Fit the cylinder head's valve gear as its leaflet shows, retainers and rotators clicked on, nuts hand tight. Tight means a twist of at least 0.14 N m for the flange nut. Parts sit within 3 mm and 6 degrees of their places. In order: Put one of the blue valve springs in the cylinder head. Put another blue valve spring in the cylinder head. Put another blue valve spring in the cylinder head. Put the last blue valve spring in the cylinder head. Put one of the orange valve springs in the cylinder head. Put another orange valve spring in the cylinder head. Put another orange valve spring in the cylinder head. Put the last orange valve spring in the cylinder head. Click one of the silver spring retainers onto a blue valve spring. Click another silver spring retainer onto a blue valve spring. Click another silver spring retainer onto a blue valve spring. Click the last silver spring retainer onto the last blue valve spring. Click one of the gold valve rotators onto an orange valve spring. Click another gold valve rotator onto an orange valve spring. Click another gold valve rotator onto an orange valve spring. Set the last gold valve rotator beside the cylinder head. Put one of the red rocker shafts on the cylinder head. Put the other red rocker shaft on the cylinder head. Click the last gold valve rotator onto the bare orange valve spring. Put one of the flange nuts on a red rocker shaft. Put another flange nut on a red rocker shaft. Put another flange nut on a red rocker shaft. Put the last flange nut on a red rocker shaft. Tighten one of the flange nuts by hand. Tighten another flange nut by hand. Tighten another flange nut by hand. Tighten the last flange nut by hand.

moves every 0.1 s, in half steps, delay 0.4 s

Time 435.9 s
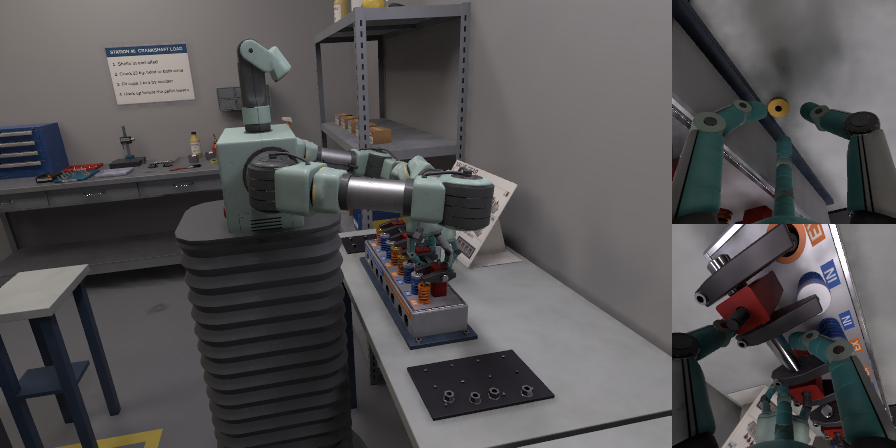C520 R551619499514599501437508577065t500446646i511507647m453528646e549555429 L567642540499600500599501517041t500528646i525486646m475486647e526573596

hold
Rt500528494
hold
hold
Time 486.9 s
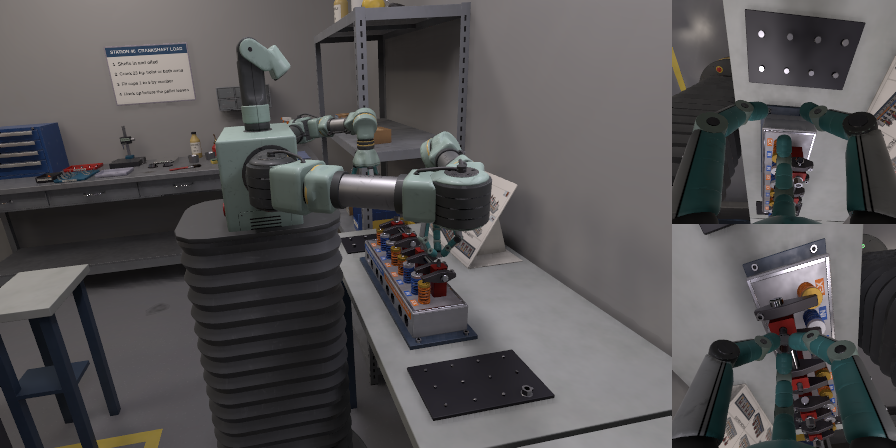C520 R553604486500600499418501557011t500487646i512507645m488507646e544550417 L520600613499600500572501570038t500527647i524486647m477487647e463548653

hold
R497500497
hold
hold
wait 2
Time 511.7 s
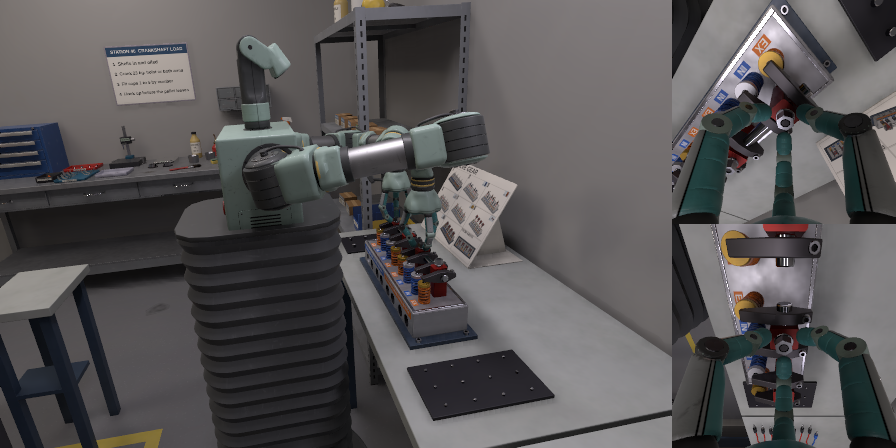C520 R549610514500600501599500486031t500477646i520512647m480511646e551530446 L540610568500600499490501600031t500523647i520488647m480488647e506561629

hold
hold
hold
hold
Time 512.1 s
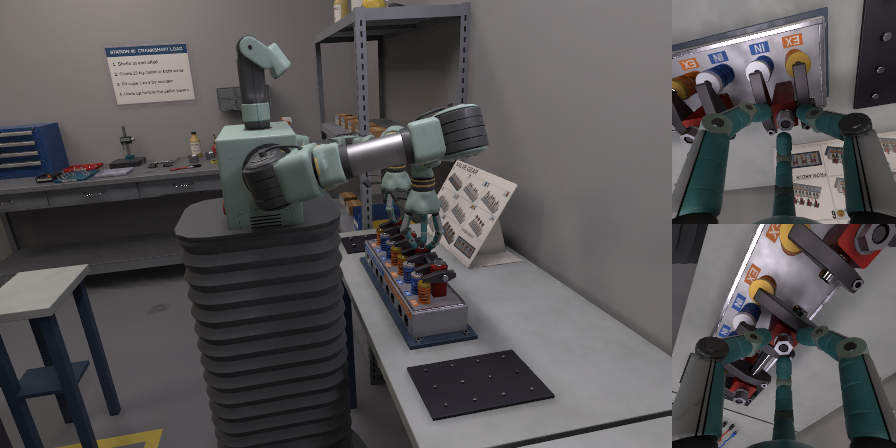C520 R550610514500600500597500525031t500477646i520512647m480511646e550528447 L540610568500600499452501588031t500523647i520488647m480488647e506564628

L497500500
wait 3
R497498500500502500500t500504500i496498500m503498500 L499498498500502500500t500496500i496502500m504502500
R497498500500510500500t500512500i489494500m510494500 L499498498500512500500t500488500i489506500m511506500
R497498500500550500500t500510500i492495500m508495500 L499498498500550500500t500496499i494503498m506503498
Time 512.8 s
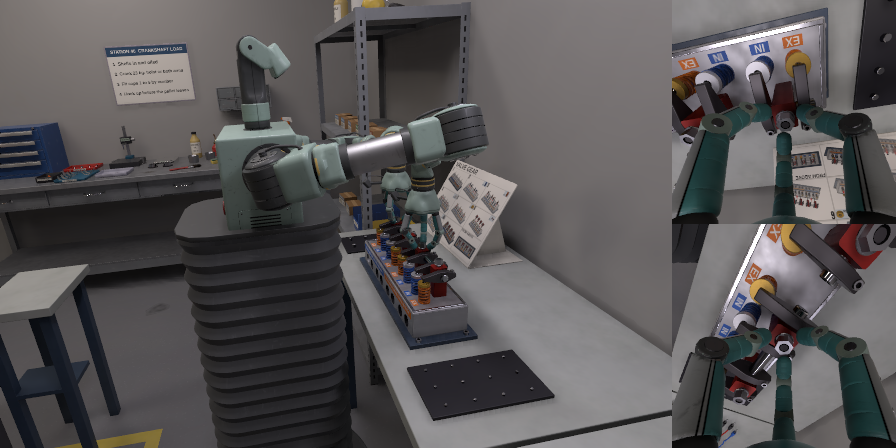C520 R549610514500600500597500525031t500477646i520512647m480511646e550528447 L540610569500600499453501588031t500523647i520488647m480488647e506564628

R497498497500592500500t500504498i493496497m506496497 L499496498502592499500t500498499i497502499m503502499
R497498497500624500500t500508495i488493492m511494493 L497496500502624499500t500497499i497502499m503502499
R497498497502632499500t500514492i482490488m517490489 L497496500500634500500t500490497i490506496m511506495
R497496497502634499500 L497496500500636500500t500485494i483510490m518510490
R499496498502634499500 L497496497500634500500t500484492i480512487m521511487
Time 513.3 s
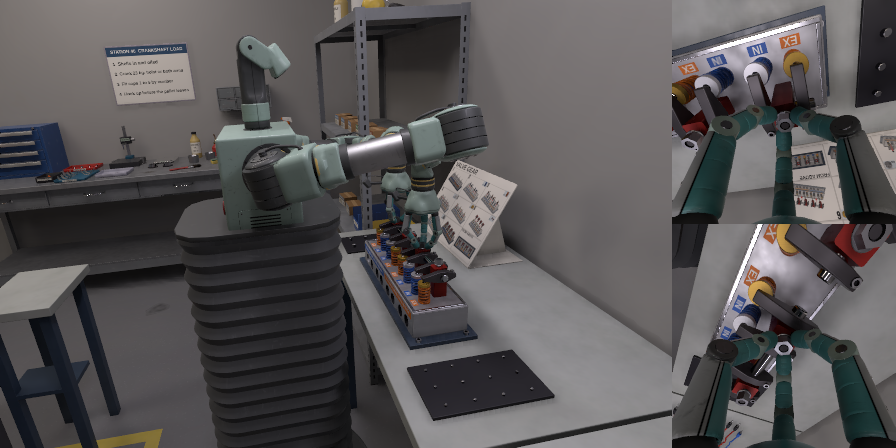C520 R549610514499600500600501509015t500485647i514507647m487508647e551529447 L540611569500600499469501595016t500517647i513492646m486492647e506562629

R499496498500636500500m515491491 L497496497500634500500i482513488m520509488
R499496498500636500500e503534495 L499496496500634500500m521508488
R499496498500636500500 L499496496500636500500i484513489
R499496498500634500500 L497496497502636499500m521507489
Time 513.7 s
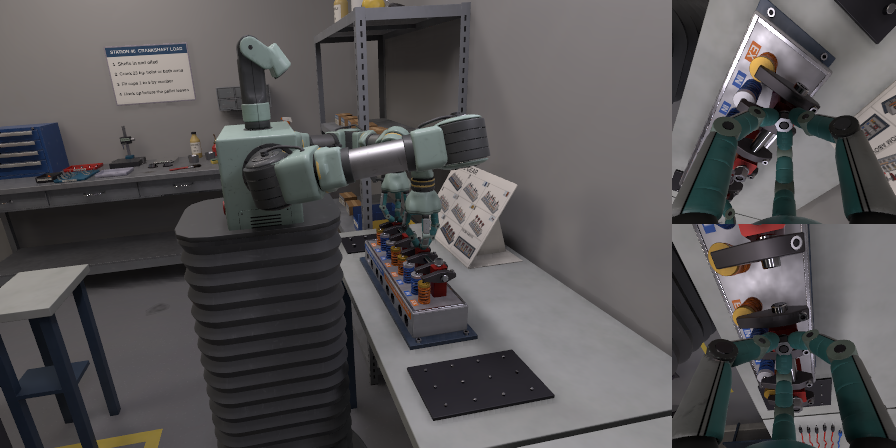C520 R549610513500600501575501434012t500486646i513506646m489507645e551534445 L540611569499600500548501588012t500514646i511492646m487494646e506555630

R499494498500634500500 L497496497502636499500
R499494498500634500500 L496496495500636500500
R500494497499636498500 L497496497500636500500
R500496497499636498500e503542497 L497496497500636500500
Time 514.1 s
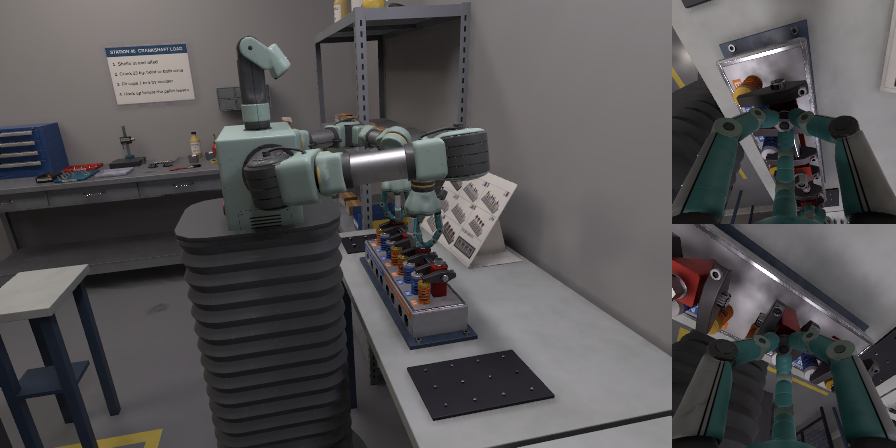C520 R549610513500600500501500400012t500486645i512507646m488507645e552540444 L540611569499600500597501523011t500514646i511492646m487495646e506549630

R499496498500636497500 L496496498500636500500
R497496497502634499500m516489490 L497496497500636500500i483514488m520506489
R497496497502634499500 L497496497500634500500
R499496498500634500500 L497496497500634500500
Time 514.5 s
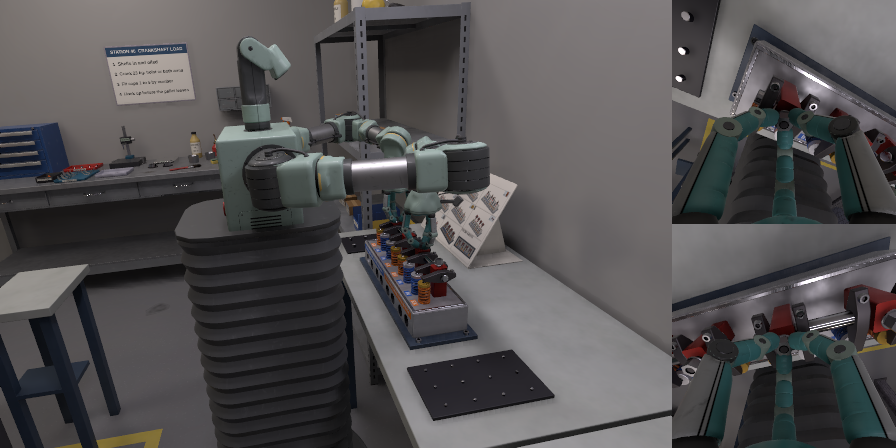C520 R549610513500600500426500432012t500486645i512507646m488507646e552546444 L540611569500600501582500443011t500514646i511492646m488494646e506543630

R499494498500636500500 L497496497500636500500
R499494498500636500500 L497496497500636500500
R497494497500634500500 L497496497500636500500
R497494497500634500500 L497496497500636500500
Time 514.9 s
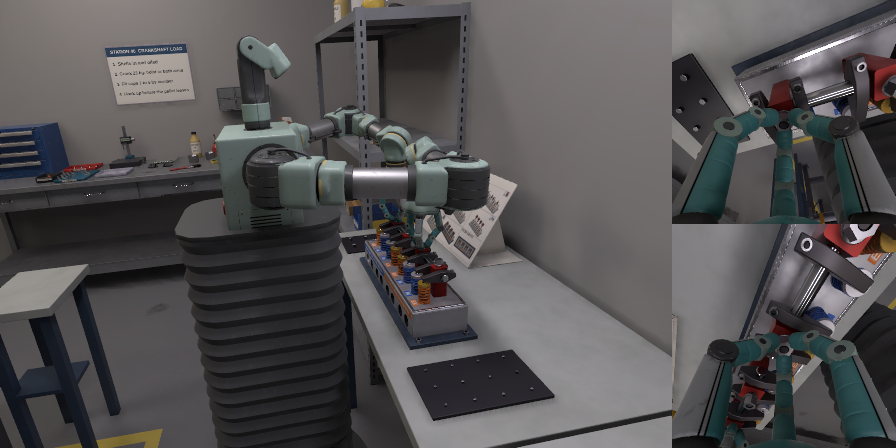C520 R549610513501600500400501509012t500486645i512507646m488507646e552554443 L540611568500600500512500401011t500514646i512492646m488494646e507538629

R497494497500634500500 L497496497500636500500
R499494498500634500500 L497496497500636500500
R499494498500634500500 L497496497500634500500
R497494497500628500500e492544512 L497496497500628500500
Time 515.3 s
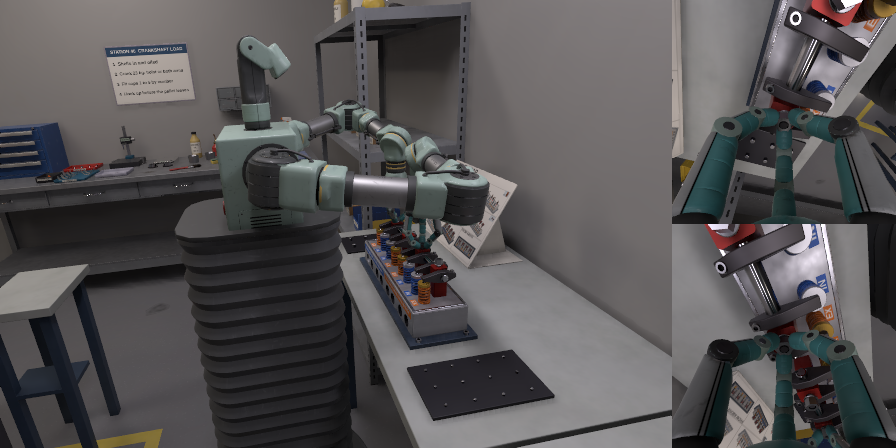C520 R549610514500600499440500580012t500486645i512507646m488507646e551561444 L540611569501600500434500425011t500514646i512492646m488493646e507533628

R497494497500588500500 L497496497500588500500
R497494497500544500500 L497496497500544500500
Lt500489494i485512489m518505490
Lt500491496i488511492m515503493
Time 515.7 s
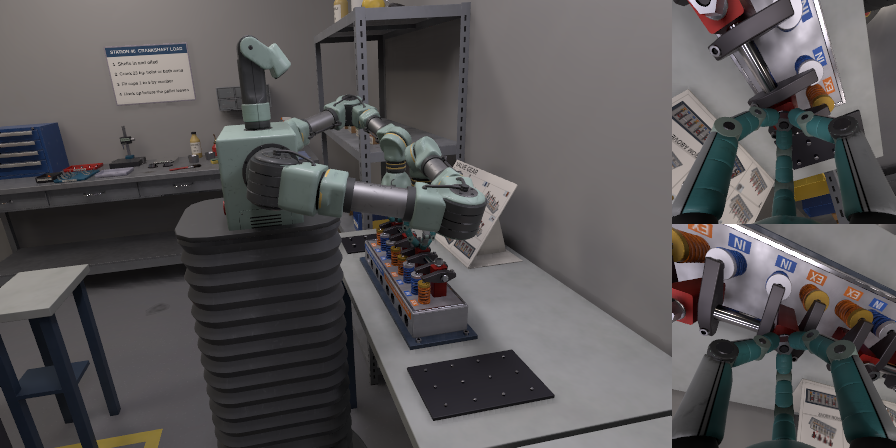C520 R549610514499600500519501598012t500486646i513507646m488507646e550568445 L540611569500600499400500499011t500514646i512492646m488493646e507529627

hold
hold
Lt500490495i487510491
R499492496
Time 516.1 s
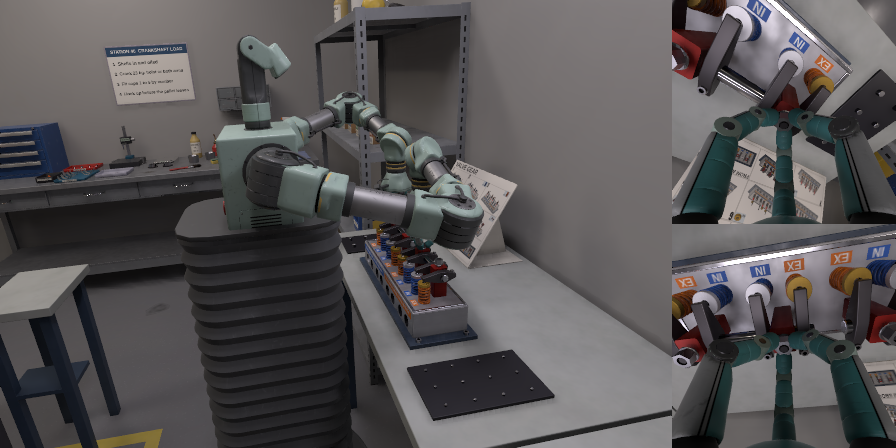C520 R549610514499600500547501588012t500486646i512507646m488507646e550570446 L540611569500600499404500527011t500514646i512493646m488493646e507528626

R499490496
hold
hold
R497498497
hold
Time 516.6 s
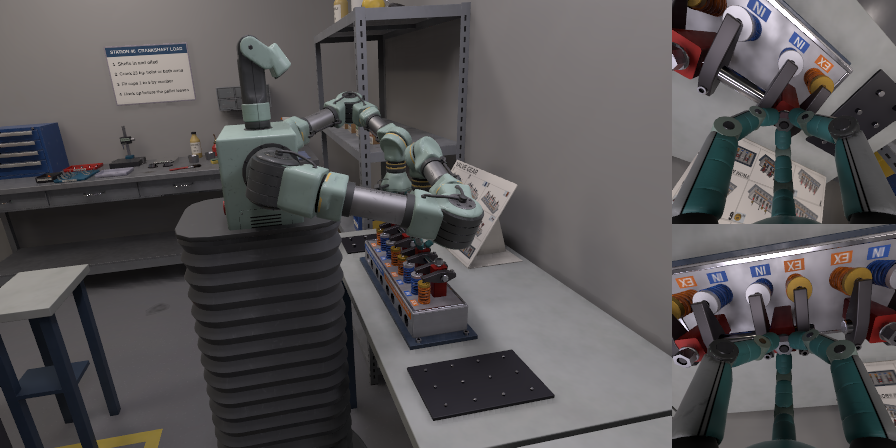C520 R549610514499600500547501588012t500486646i513507646m488507646e550570446 L540611569500600499404500527012t500514646i512493646m489492646e507528626

hold
Lm513505492
R497496497500486500500t500508496i489493494m510493494 L497496497500486500500t500494497i491507495m509504496
R497494497500444500500t500502499i497498499m502498499 L496496495500444500500t500499499i498502499m502501499
R497492497500398500500t500499500i501500500m499501500 L496496495500400500500t500501500i501499500m499499500
R497492497500370500500t500498500i502501500m499502500 L496496495500370500500t500502500i502499500m498499500
R497494497500362500500t500497500i503501500m498502500 L497496497500362500500t500503500i503498500m498499500
R497496497500362500500t500495500i505502500m496503500 L497498500502360499500t500505500i504497500m495499500
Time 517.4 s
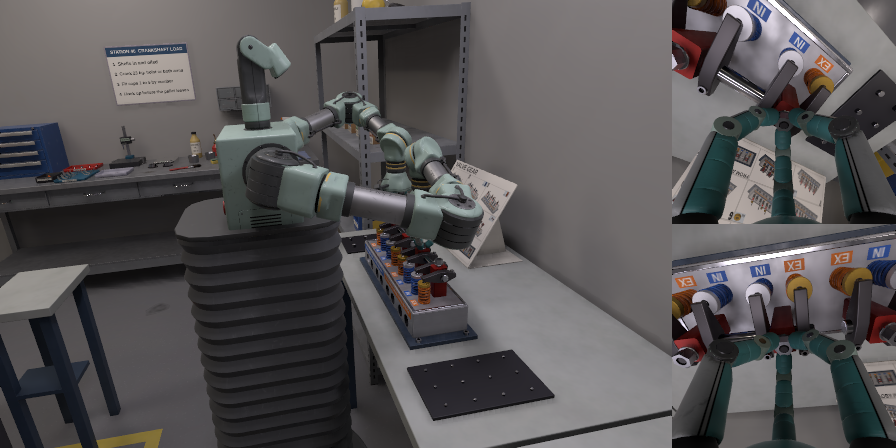C520 R549610514499600500542501591012t500486646i513507646m488506646e550569446 L540611569500600499403500522013t500515646i512493646m489492647e507528626

R497498497500362500500t500494500i506502499m494504500 L497498500500360500500t500506500i505496500m493499499
R499498498500362500500i504502500 L497498500500360500500
R499498498500362500500m497502500 L499498498500362500500m497499500
R499496498500362500500 L499498498500362500500m499500500
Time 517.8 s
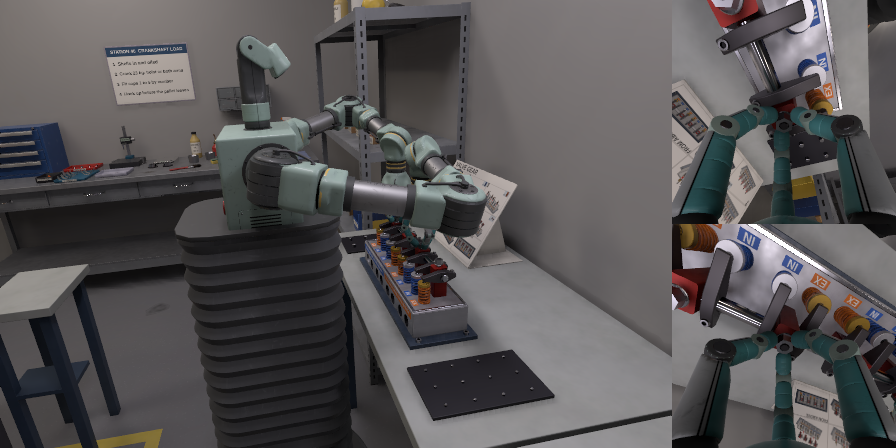C520 R549610514500600499467501594019t500483646i516509647m485508646e551561444 L540610568501600500415500448020t500518647i515492647m485489647e507532628

R499496498500362500500e500466497 L497498497500362500500i501500500e501518502
R497496497500362500500t500499501 L496498498500360500500e501528502
R496498498500360500500 L496496498502360499500
R497498497500360500500 L497496500502360499500
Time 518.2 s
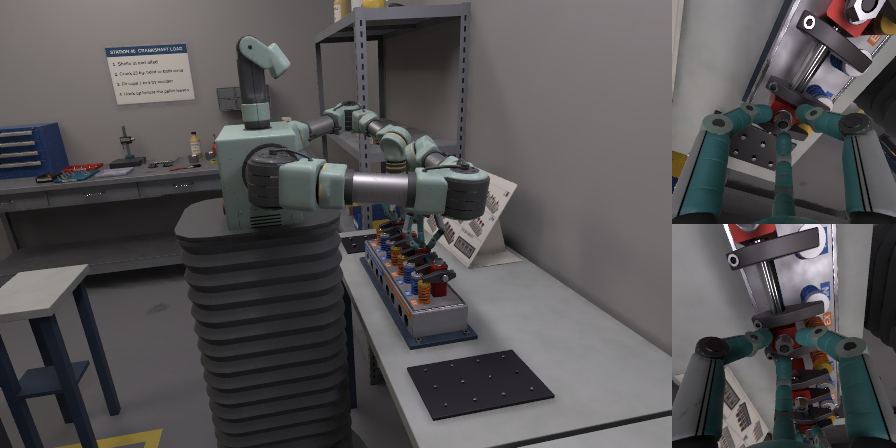C520 R549610513501600499407501536030t500477646i520511647m480512646e552552443 L540611568500600500484500401030t500523647i520488647m480488647e507538629

R499498498500362500500 L499496498500362500500
R499496498500362500500 L497498497500362500500
R499496498501362502500 L497498497500362500500
R497496500501360502500 L497498497500362500500
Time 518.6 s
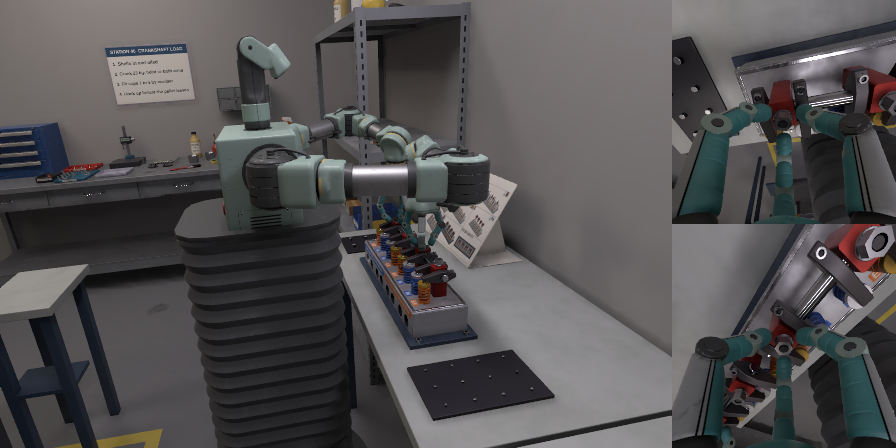C520 R549610513501600499412501453031t500476647i520511647m480512646e552546443 L540611568500600501565500424031t500523647i520488647m479488647e506542630

R499498498500362500500 L499498498500360500500
R499498498500362500500 L499498498500360500500
R497498497500362500500 L499498498500360500500
R497496500500360500500 L499498498500362500500
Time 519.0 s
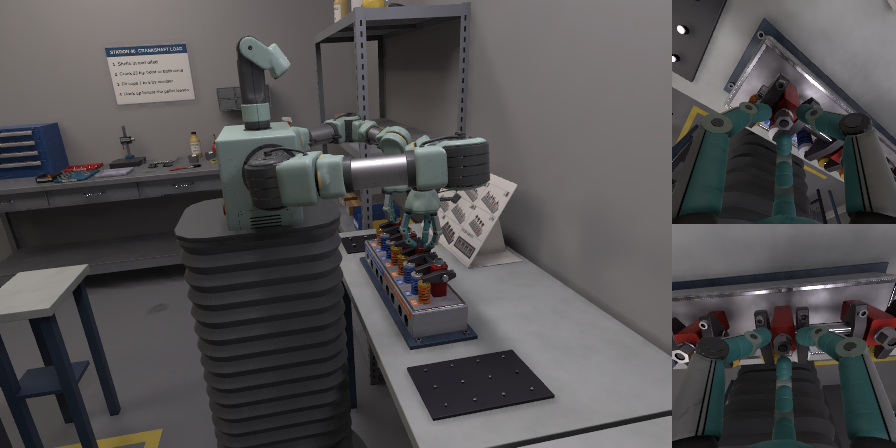C520 R549610513501600500478501402031t500476647i520511647m480512646e552539444 L540610568499600500600501499031t500523647i520488647m479488647e506548630

R496496498500360500500 L497498497500362500500
R497498500500360500500 L497496497500362500500
R497498497500362500500 L497496497500362500500
R499498498500362500500 L499496498500362500500
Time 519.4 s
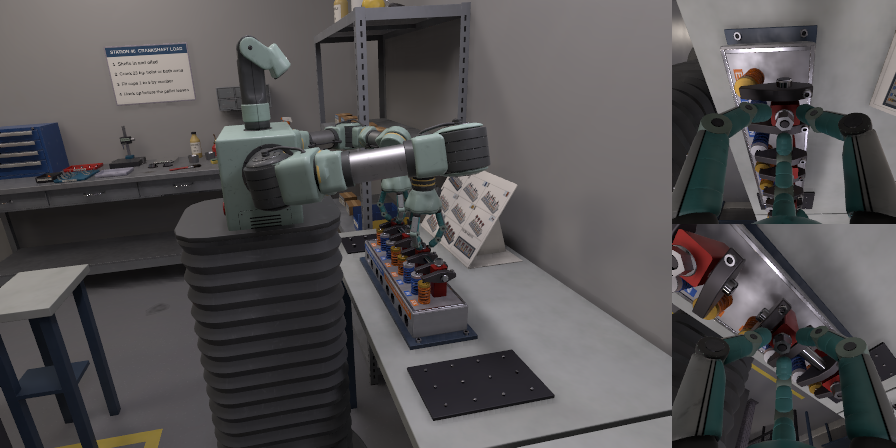C520 R550610513500600501560501420031t500476647i520511647m480512646e551533445 L540610569499600500565501576031t500523647i520488647m479488647e506555630

R499498498500376500500 L499498498500376500500
R497498500500418500500 L499498498500418500500
L497498500501462502500
hold
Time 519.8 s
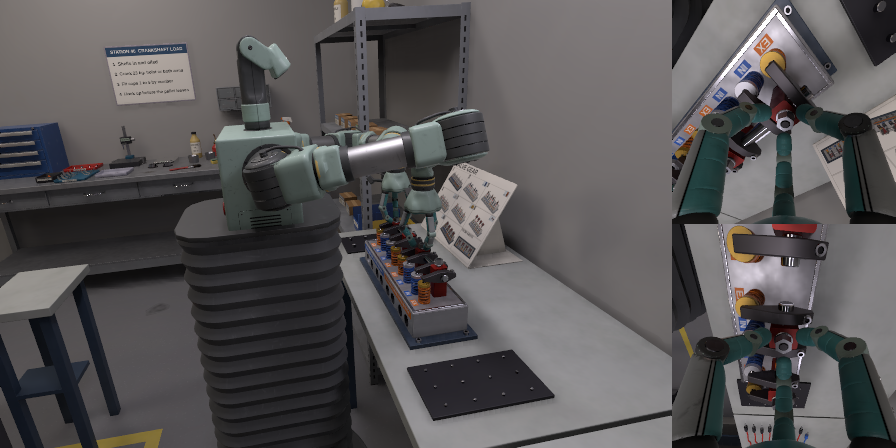C520 R549610513500600500600500494031t500476647i520511647m480512646e550528447 L540610569500600499485501599031t500523647i520488647m479488647e506562629

hold
hold
hold
hold
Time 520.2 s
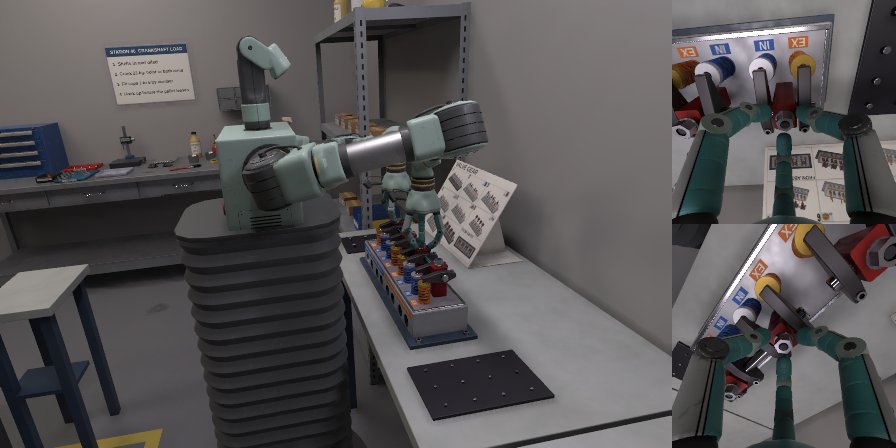C520 R549610514500600500592500539031t500476647i520511647m480512646e550527447 L540610569500600499442501581031t500523647i520488647m479488647e506564628

R499500498 L497498497
hold
R497500500
hold
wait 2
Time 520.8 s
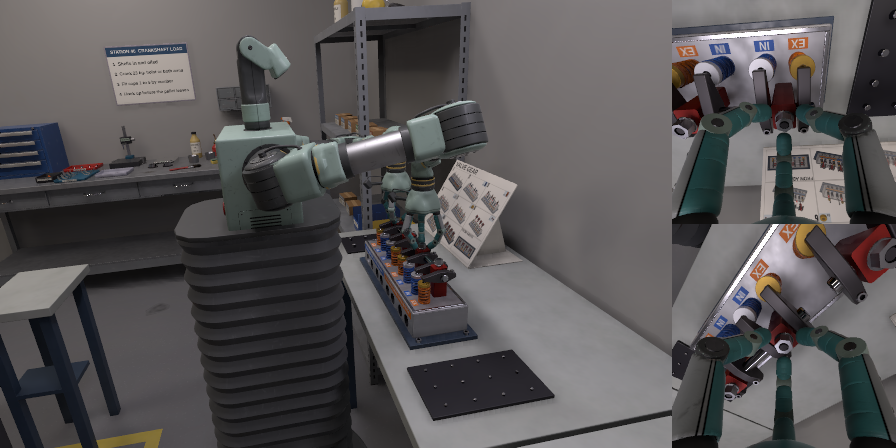C520 R550610514499600500592500539031t500476647i520511647m480512646e550527447 L539610569499600499442500581031t500523647i520488647m479488647e506564628

R497498497t500507500i495497500m504498501 L499496498502502499500t500494500i495503500m505503500
R497500497500510500500t500513500i489494500m510494501 L499496498502512499500t500488500i489506500m510506500
R497498497500550500500i490495500m510494500 L499496498500552500500m510506500
R497498497500596500500t500505498i494497497m506496497 L497498497500594500500t500496498i494503497m505503497
R497498497502628499500t500508495i489494493m509495493 L499498498500626500500t500493494i491505493m510505493
R500498497502636499500t500511493i485493490m512492491 L497498497500636500500t500488492i486509489m516508489
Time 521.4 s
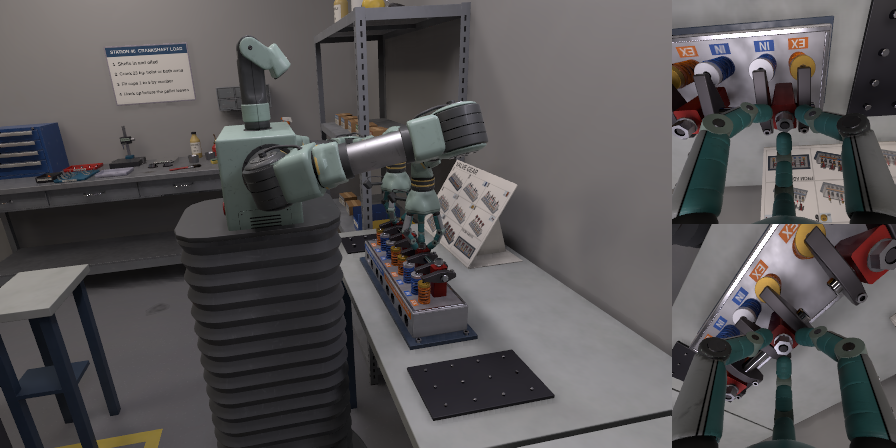C520 R549610514499600500593500538021t500483647i516509647m483510647e550527447 L540610569500600500444500583021t500517647i516491647m483491647e506564628

R499496496502638499500t500513493i483492490m514491491e505536491 L499496498500638500500t500487493i487510491
R500496497500638500500t500513493i483491490m515491491 L499494498500638500500
R497496497500640500500 L500494497500638500500
R497496497500640500500t500514493i483492490 L499494496500638500500m515507491
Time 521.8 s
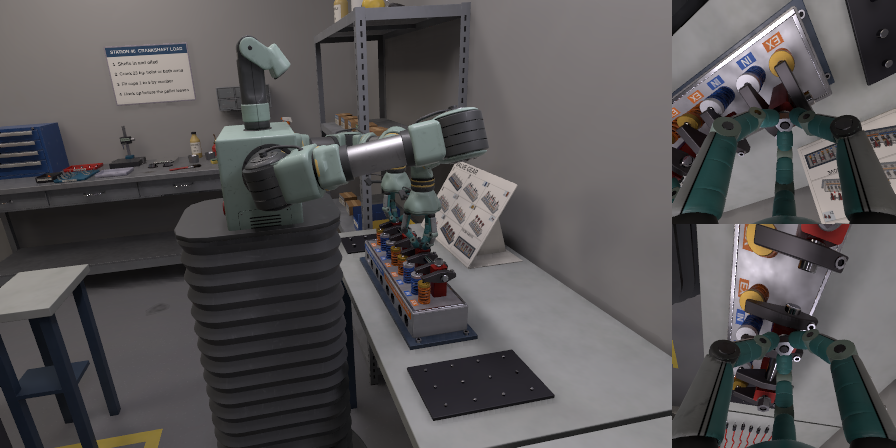C520 R549610514500600501596500472012t500486646i513506646m488507645e551531446 L540611569499600500507500600012t500515645i511493645m487494645e506559629

R497496497502640499500m515491491 L499494496500638500500
R499496496500638500500 L499494496500640500500
R499496496500638500500 L499494496500640500500
R497496497500638500500 L497496497500638500500
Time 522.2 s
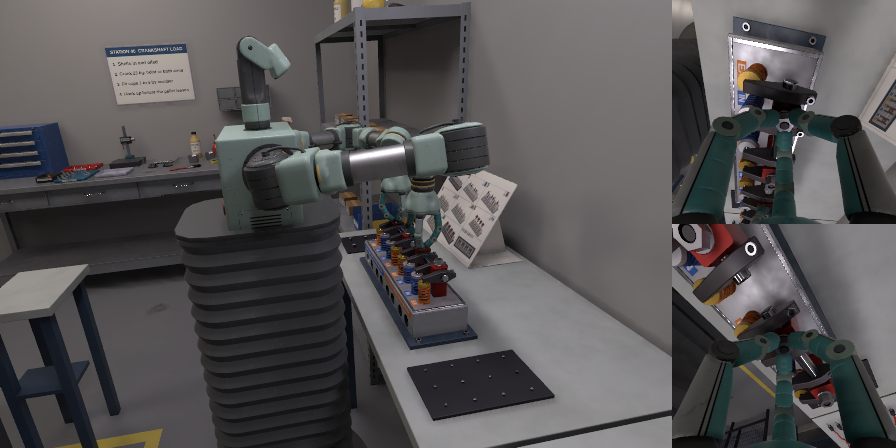C520 R549610513500600501541500409012t500486646i512506646m488507645e552537445 L540611569499600500580500560012t500514645i511493645m488493645e506552630

R497496497500638500500 L497496497500638500500
R497496497500638500500 L496494495500638500500
R497496497500638500500 L496494495500638500500
R496496498499640498500 L496494495500638500500i487511491
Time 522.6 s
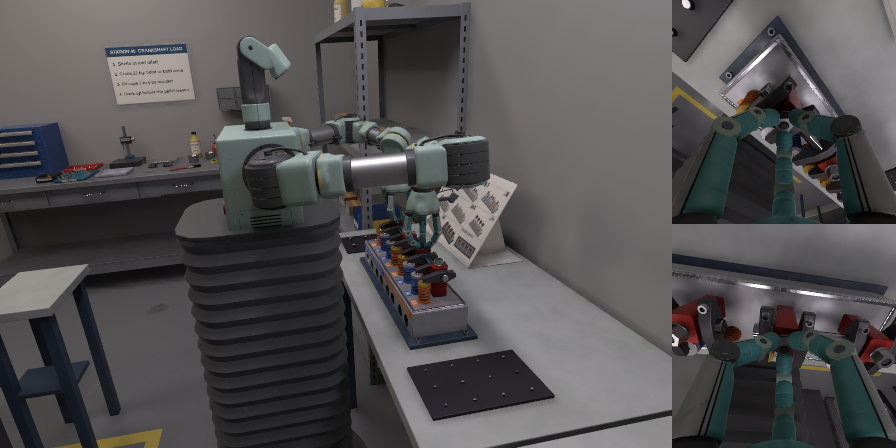C520 R549611513501600500458500409012t500487646i512506646m488507645e552542444 L540611569500600501598501478011t500514645i511493645m488493645e507545630

R496496498499638498500 L496496495500640500500
R496496498500638500500i483491489m514489491e498548501 L496496495500640500500
R497496497502638499500 L497494497500640500500
R497496497502640499500 L497494497500638500500
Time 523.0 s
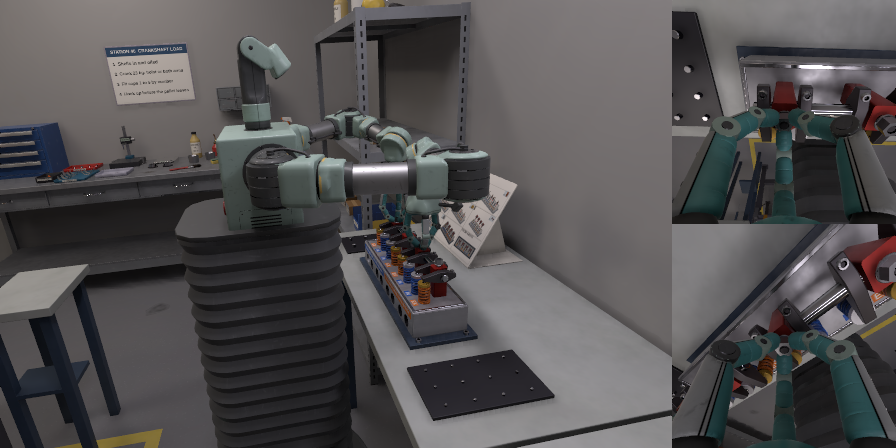C520 R549611513501600499404500472012t500487646i512507646m488508646e552549443 L540611569500600501547501412011t500514645i511493645m488493645e507540629

R497496497500638500500 L497496497500638500500
R499496498500638500500 L497496497500638500500
R499496498500638500500 L497496497501638502500
R496496498500638500500 L497496497501638502500
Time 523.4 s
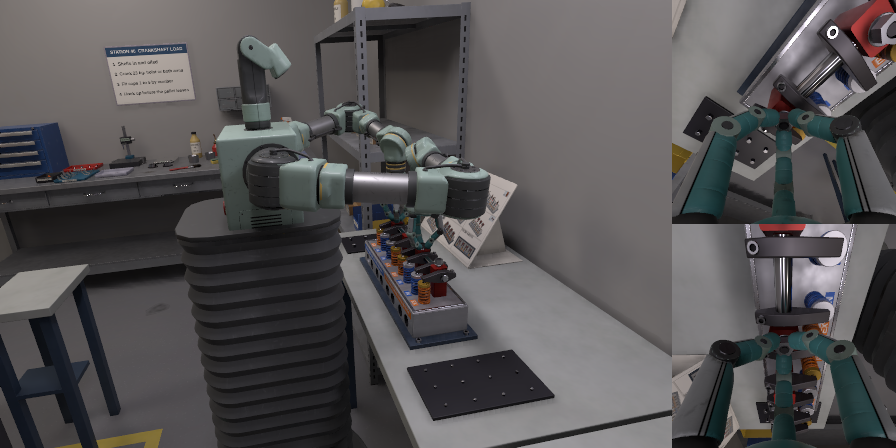C520 R549611513500600499416501555012t500487646i512507646m488507646e552557443 L540611568501600500464501407011t500514645i511493645m488493645e507535628

R496496498500638500500 L497496497500638500500
R497496497500630500500 L496496498500632500500
R499496498500592500500 L496496498500592500500
L497494497500546500500
